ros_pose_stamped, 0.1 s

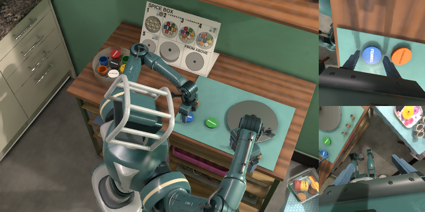R 351 -225 1132, 0 0 -100, 0 -100 0, 110. L 365 199 832, 0 0 -100, 82 57 0, 68. Base. Camera -147 -690 2348, 22 54 -81, 90 -43 -4
right_pose: {position: {x: 0.3507, y: -0.2253, z: 1.1319}, orientation: {x: 1.000, y: -0.001, z: 0.000, w: 0.000}}
right_gripper: {position: 0.1100}
left_pose: {position: {x: 0.3652, y: 0.1989, z: 0.8324}, orientation: {x: -0.466, y: -0.885, z: -0.002, w: 0.001}}
left_gripper: {position: 0.0678}
base: {forward: 0.0000, left: 0.0000, turn_left: 0.000}

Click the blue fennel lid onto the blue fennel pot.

left_pose: {position: {x: 0.3652, y: 0.1989, z: 0.8234}, orientation: {x: -0.466, y: -0.885, z: -0.002, w: 0.001}}
left_gripper: {position: 0.0658}
